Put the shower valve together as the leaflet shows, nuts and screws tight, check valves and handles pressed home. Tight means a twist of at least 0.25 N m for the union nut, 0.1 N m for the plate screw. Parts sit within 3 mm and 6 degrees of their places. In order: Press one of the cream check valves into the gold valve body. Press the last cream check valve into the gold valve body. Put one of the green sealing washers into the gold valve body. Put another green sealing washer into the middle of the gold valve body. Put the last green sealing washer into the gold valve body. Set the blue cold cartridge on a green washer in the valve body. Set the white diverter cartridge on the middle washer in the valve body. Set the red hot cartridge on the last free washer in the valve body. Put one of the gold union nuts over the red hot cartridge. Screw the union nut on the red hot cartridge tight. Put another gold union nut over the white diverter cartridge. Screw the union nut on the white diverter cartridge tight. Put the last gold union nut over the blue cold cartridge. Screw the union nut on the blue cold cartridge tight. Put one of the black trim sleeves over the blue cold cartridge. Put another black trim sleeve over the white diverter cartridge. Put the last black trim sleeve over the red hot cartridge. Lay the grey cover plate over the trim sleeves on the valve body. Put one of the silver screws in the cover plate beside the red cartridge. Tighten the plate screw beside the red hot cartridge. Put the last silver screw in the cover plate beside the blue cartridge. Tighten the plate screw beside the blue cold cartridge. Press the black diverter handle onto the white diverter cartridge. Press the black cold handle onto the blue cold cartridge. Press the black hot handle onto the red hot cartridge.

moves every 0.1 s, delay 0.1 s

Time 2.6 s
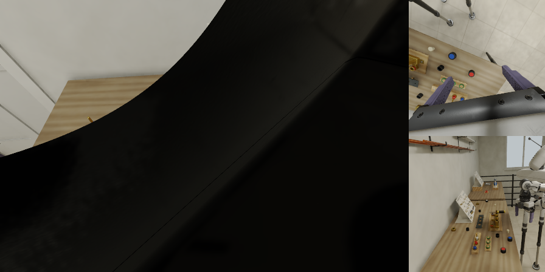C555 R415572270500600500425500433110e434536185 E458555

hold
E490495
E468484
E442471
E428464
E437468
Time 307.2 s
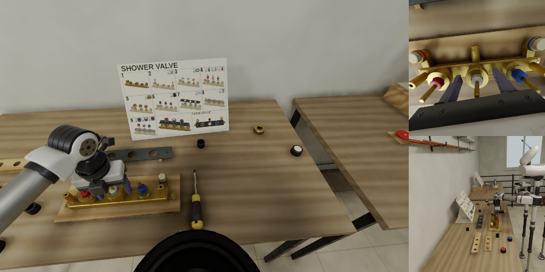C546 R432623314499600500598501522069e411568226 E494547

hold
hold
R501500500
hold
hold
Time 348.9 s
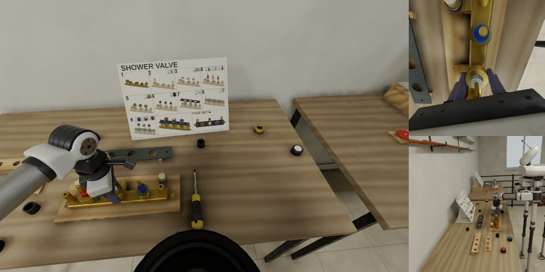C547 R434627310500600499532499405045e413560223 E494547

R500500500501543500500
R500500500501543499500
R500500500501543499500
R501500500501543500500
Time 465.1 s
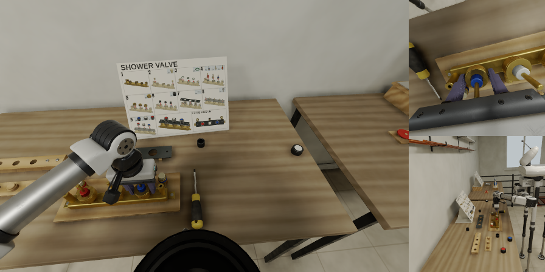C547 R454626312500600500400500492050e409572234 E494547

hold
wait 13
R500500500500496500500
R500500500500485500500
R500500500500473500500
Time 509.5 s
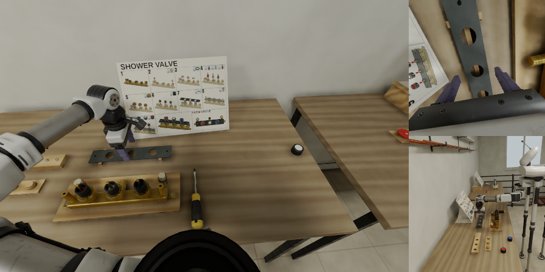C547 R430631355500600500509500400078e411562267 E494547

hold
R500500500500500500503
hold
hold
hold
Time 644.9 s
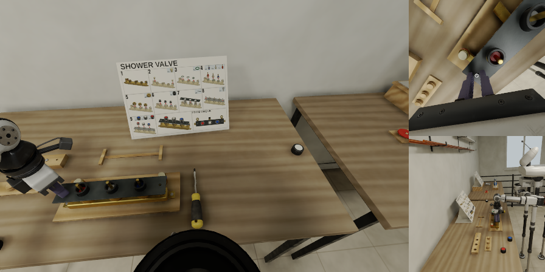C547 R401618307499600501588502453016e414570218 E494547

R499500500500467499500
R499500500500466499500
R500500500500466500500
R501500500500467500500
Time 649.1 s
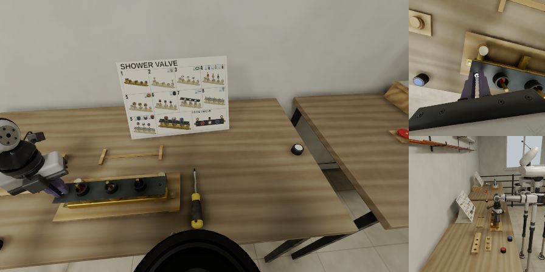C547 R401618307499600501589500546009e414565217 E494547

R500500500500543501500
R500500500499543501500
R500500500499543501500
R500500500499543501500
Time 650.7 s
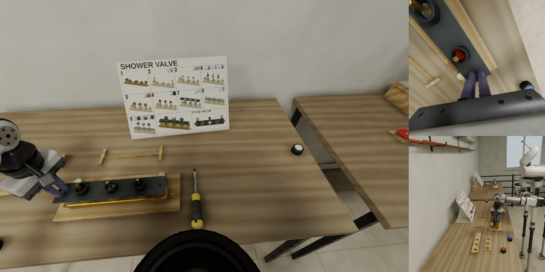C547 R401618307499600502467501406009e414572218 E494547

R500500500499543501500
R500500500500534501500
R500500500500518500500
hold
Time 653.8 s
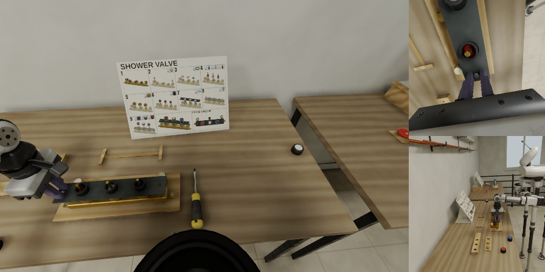C547 R401618307499600502515502401016e414570217 E494547

R500500500500467499500
R500500500501467500500
R499500501500466500500
R500500500500466500500
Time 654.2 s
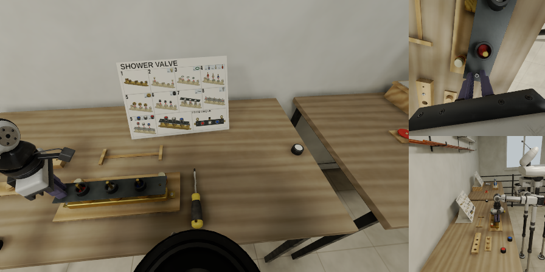C547 R401618307499600502558502418016e414569217 E494547

R500500500500467500500
R500500500501467500500
R500499500501467499500
R500500500501467499500
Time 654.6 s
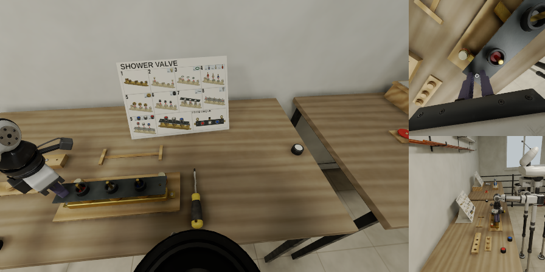C547 R400618308498600501588502453016e414566217 E494547

R500500499500467499500
R500500500500467500500
R500500500500467500500
R500500500500467500500
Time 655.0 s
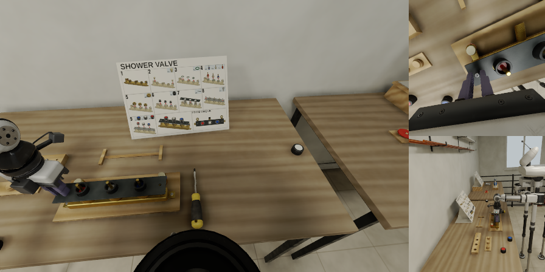C547 R400618307499600501600501492016e415564217 E494547

R500500500501467500500
R500500501501467500500
R501500500501467499500
R500500500500473499500
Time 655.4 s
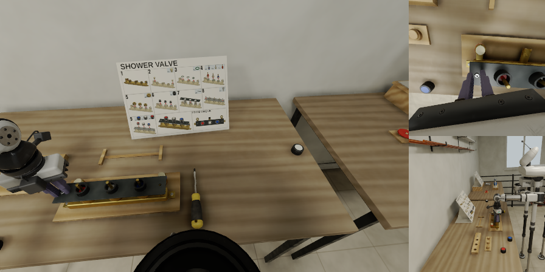C547 R400618307498600501593501537016e415562217 E494547

hold
R500500500500496500500
hold
hold
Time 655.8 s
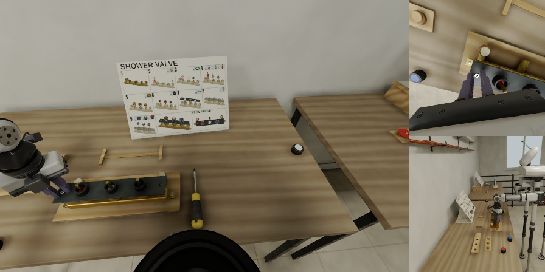C547 R401618307499600501581500559016e415561217 E494547

hold
R499500501
hold
R500500500
hold
hold
R500500500500500500484
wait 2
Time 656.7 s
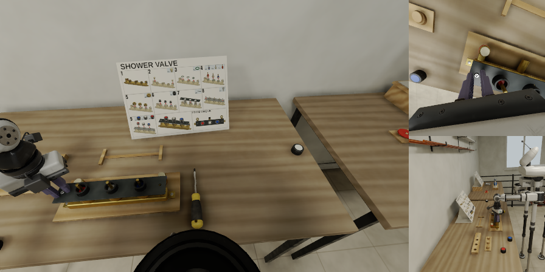C547 R400618307499600501581500558016e415561217 E494547

hold
hold
hold
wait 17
R500500500500509500500
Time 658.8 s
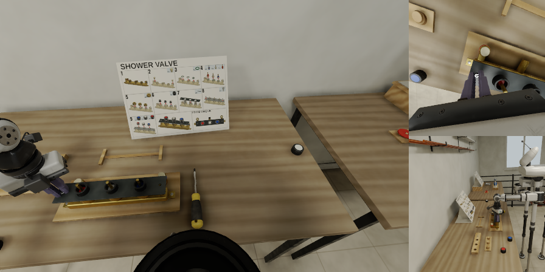C547 R400618307499600501581500558009e415561217 E494547

R500500500500525501500
R500500500500537501500
R500500500499542501500
R500500500499543500500
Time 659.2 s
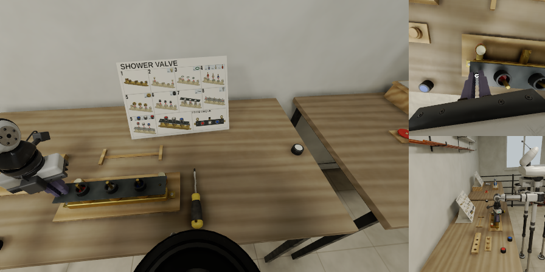C547 R400618307499600501592501539009e415562217 E494547

R500500500499543500500
R500500500500543501500
R500500500500543501500
R500500500500543501500
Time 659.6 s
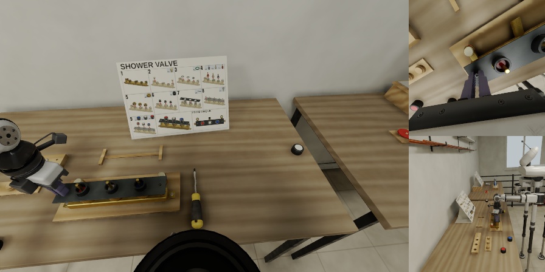C547 R401618307499600501597501474009e415565217 E494547

R500500500499543500500
R500500500499543501500
R500500500500543501500
R500500500500543501500
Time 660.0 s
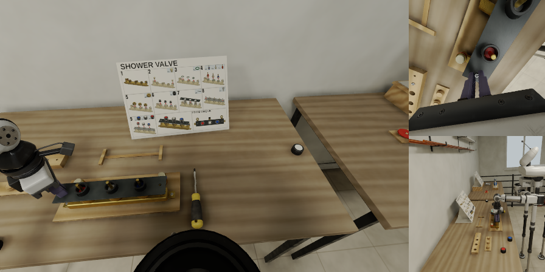C547 R401618308499600501565502424009e414567217 E494547

R500500500500542500500
R500500500499542501500
R500500500499543501500
R500500500500543501500
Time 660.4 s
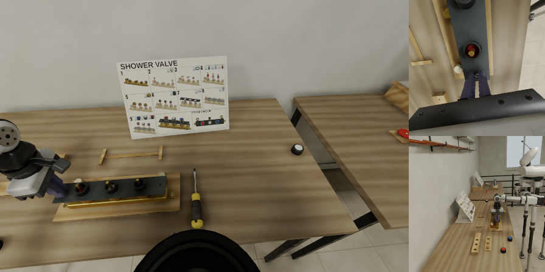C547 R401618307499600502519502402009e414569217 E494547

R500500500500543500500
R500500500499543500500
R500500500499543501500
R500500500500543501500
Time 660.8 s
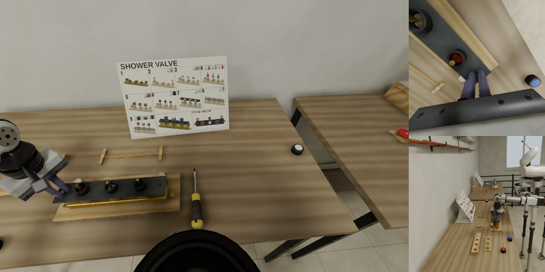C547 R401618307499600502453501412009e414571218 E494547

R500500500500534500500
R500500500500519500500
hold
hold
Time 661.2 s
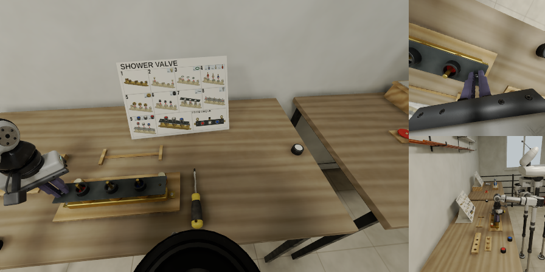C547 R401618307499600501419500441009e414572218 E494547

hold
R500500500500500500514
R500500500500500500507
hold
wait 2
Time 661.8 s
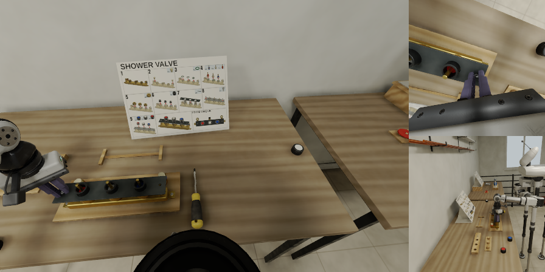C547 R401618307499600502419500442010e414572218 E494547

hold
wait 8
R500500500500493500500
R500500500500481500500
R500500500500471500500
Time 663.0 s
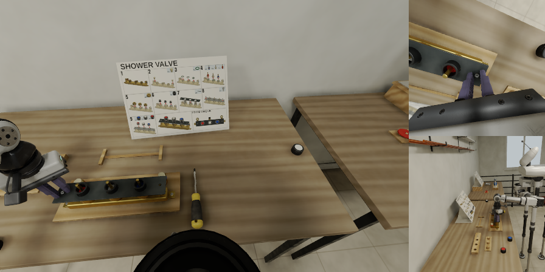C547 R401618307499600502423500437016e414572218 E494547

R500500500500467499500
R500500500501466499500
R500500500501467499500
R500500500500474500500
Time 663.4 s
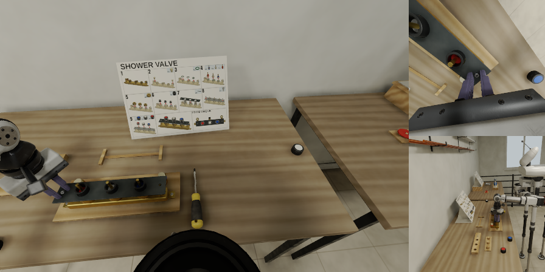C547 R401618307499600502453501412016e414570218 E494547

R500500500500486500500
hold
R500500500
hold
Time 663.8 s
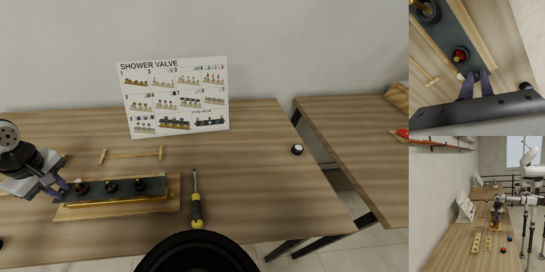C547 R401618307499600502476501403016e414569217 E494547

hold
hold
hold
R500500500500500500484
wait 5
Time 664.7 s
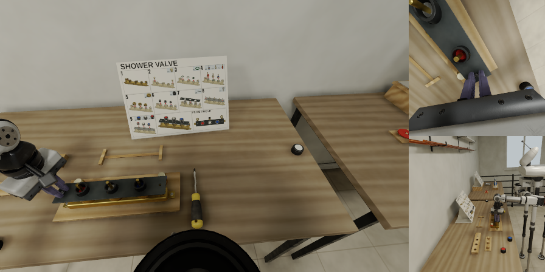C547 R401618307499600502475501403010e414569217 E494547

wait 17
R500500500500503500500
R500500500500507500500
R500500500500510500500
R500500500500511500500
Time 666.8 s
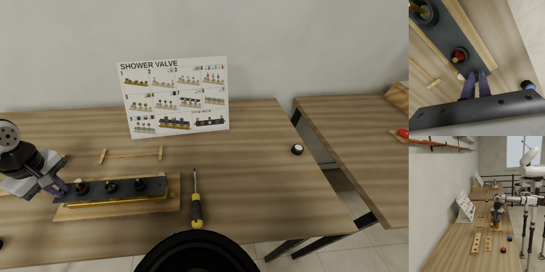C547 R401618307499600502470501405010e414570217 E494547

R500500500500511500500
R500500500500511500500
R500500500500511500500
R500500500500512500500
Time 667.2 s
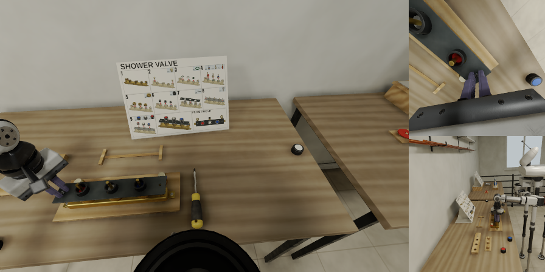C547 R401618307499600502456501410009e414570217 E494547

R500500500499512501500
R500500500500511501500
R500500500500511500500
R500500500500511500500
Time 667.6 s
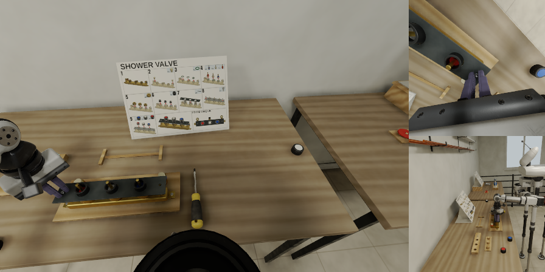C547 R401618307499600502442501418009e414570218 E494547

R500500500500511500500
R500500500500511500500
R500500500500511500500
R500500501500511500500
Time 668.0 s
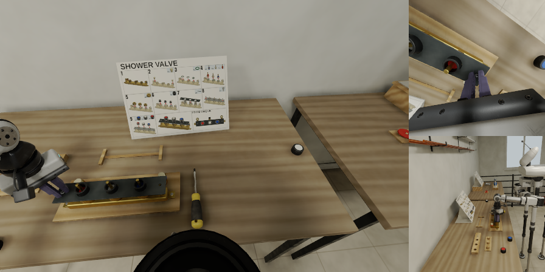C547 R401618307499600502431501428009e414571217 E494547

R500500500500512500500
R500500500500512500500
R500500500500509500500
R500500500500505500500
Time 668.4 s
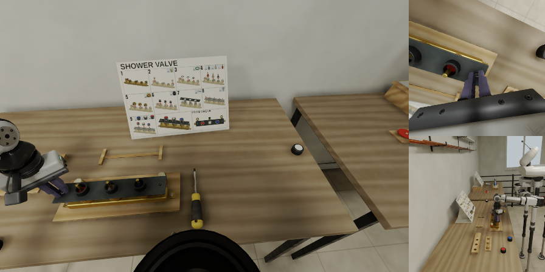C547 R401618307499600502420501440009e414571218 E494547

hold
hold
R500500500500500500514e501491499
R500500500500500500507e501491500
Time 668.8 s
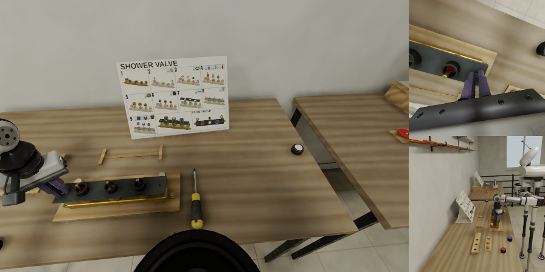C547 R401618307500600502419501442009e414572218 E494547

hold
hold
hold
hold
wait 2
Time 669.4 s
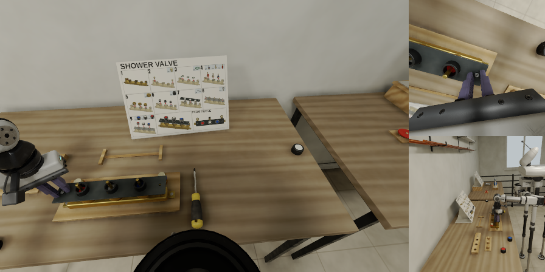C547 R401617307500600502419501442016e414569218 E494547

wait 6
R500495500500500500503
R500489501500500500506
R496484503500498500500
R492484507500496500500
R483490515500491500500
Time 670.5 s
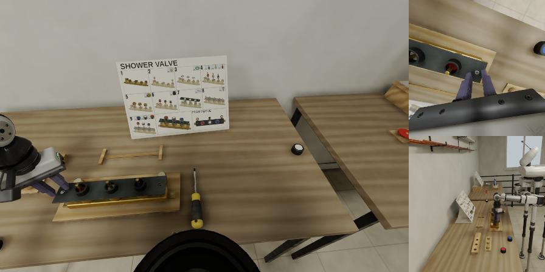C547 R400614308499600502419501441022e414567218 E494547

R475498522500487500500
R470503526499484500500
R469504526499484500500
R470504526500484500500
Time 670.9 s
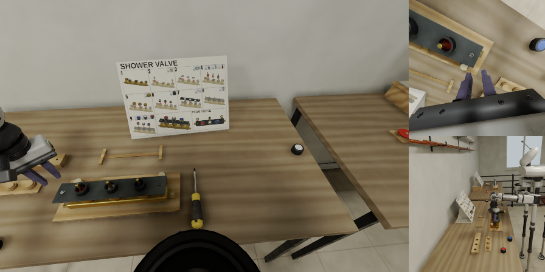C547 R391612315500600501430501429022e411565228 E494547

R470504526500484501500
R470504527500484501500
R469504527500484501500
R469504526500484500500
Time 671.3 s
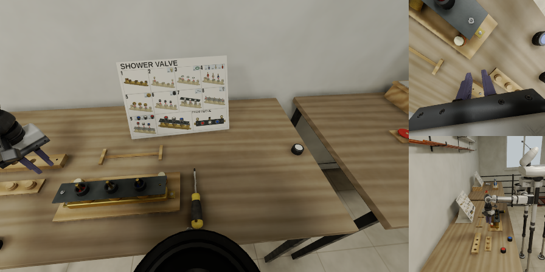C547 R379613326500600500447500415022e409565241 E494547

R470504526500484500500
R471507526500485500500
R471511526500487501500
R473517523500490501500
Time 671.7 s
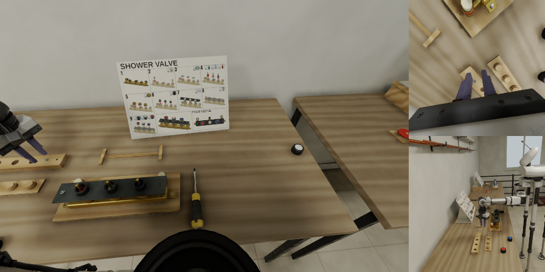C547 R367615337500600500467500406022e409566257 E494547

R476522519501494501500
R482524514501496501500
R486523510
R492519506500499501500
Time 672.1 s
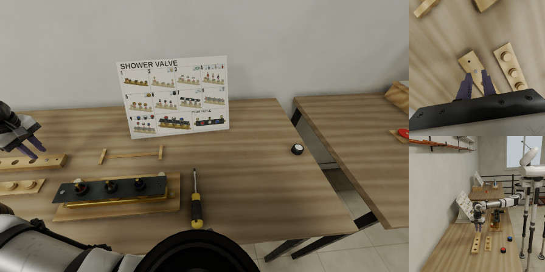C547 R358623344500600500477500403022e411570272 E494547

R497516503
R499512501
R500508500
hold
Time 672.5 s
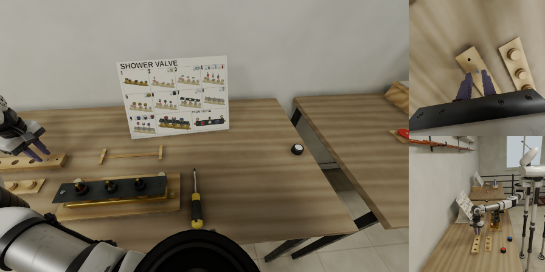C547 R356629346500600500478500402022e412573275 E494547

hold
hold
R500501500
R500502500
R500504500500500500503
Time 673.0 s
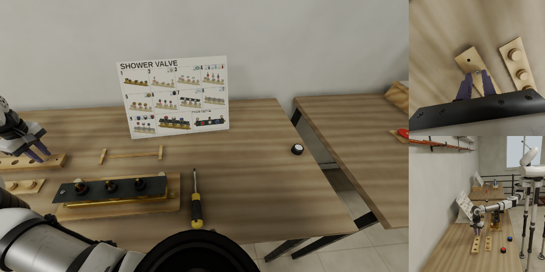C547 R356630346499600500478500402022e412574275 E494547

R499504500
R499505500
R500504500
R500504500500500500494
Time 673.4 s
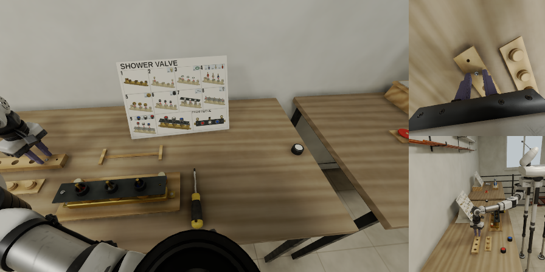C547 R356632346499600500478500402025e412574275 E494547

R500503500
hold
hold
hold
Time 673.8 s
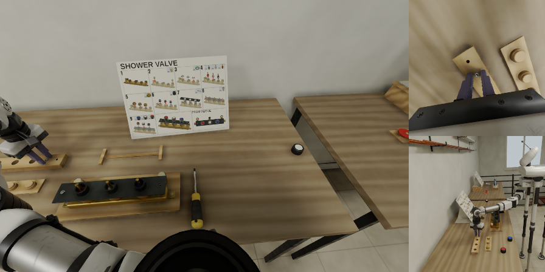C547 R356633346499600500478500402019e412575275 E494547

hold
hold
R500500500500500500497
hold
R501500500500500500481
hold
R500500500
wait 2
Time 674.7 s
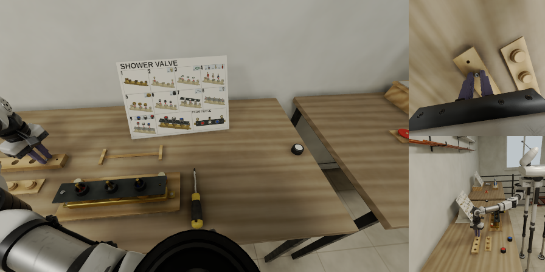C547 R356633346499600500478500402015e412575275 E494547

hold
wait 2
R500497500
R500493500
R500487500
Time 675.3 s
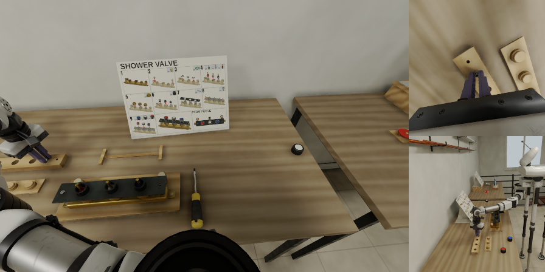C547 R356633346499600500478500402009e412575275 E494547

R501483500
R503478499
R506475498
R513473496
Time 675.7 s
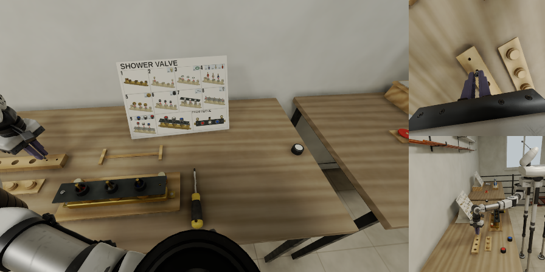C547 R356626346499600500478500402009e412572274 E494547

R520472494
R527471491
R531470490
R535472490
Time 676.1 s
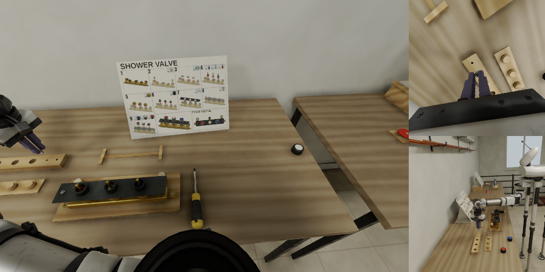C547 R363615344499600500478500402009e411566266 E494547

R537475490
R541483490
R544490490
R546497491
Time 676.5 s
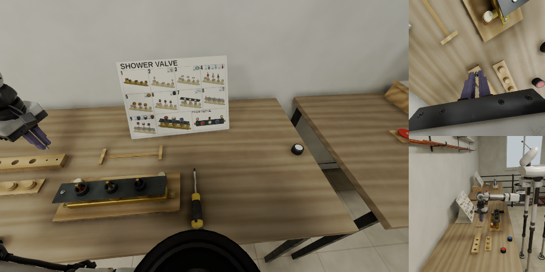C547 R376606340498600500478500402009e410560256 E494547

R546498491
R546499491
R546499491
R546499492
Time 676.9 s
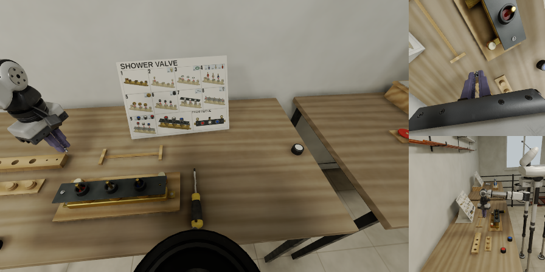C547 R396604336499600500478500402009e410558247 E494547

R546498491
R546497491
R546497491e500499494
R545498491
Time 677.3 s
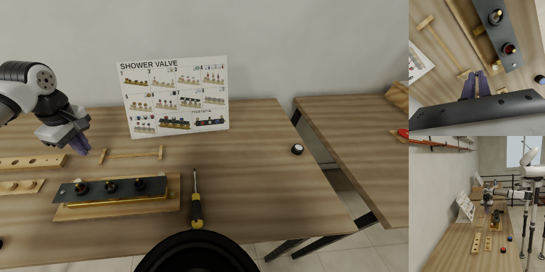C547 R415603332499600500478500402009e411557242 E494547

R545499491
R545499491
R546498491
R546498491
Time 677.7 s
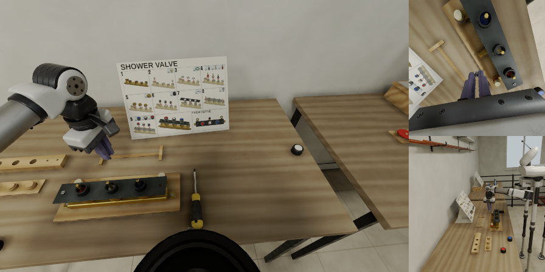C547 R433603328499600500478500402009e411556241 E494547

R546499491
R544499490
R541501488
R535502485
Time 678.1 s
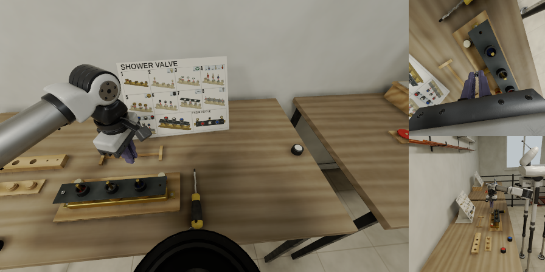C547 R451603325499600500478500402009e411553244 E494547

R529503482
R523504481
R520506482
R514510486
